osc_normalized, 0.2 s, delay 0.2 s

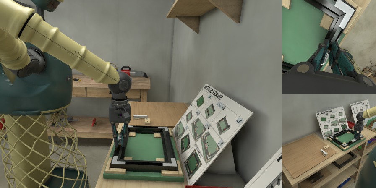R 647 -437 932, 0 0 -100, -96 -28 0, 13. Camera 814 -1078 1294, -13 96 -25, 99 14 3

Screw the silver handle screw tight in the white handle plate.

[0.020, 0.014, -0.002, 0.000, 0.003, 0.325, 0.87]
